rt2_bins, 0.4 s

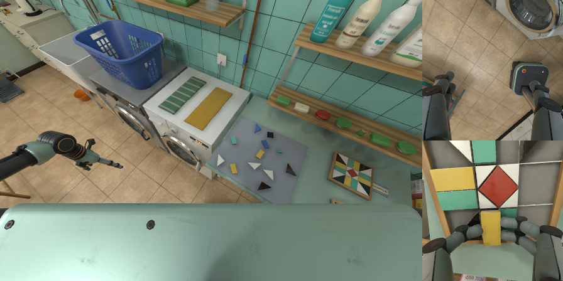R 60 -744 26, 0 0 -100, 94 -33 0, 25, tips 0 -23 130, 12 19 131, -12 19 131. L 345 511 158, 0 0 -100, 0 -100 0, 126, tips 0 75 145, 12 -74 147, -12 -74 147. Base. Camera 118 0 801, 50 0 -87, 0 -100 0

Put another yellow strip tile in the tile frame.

0 128 128 126 128 128 132 212 128 128 128 128 128 128 128 128 128 128 128 128 128 128 128 0 128 128 128 128 128 128 128 128 128 128 128 128
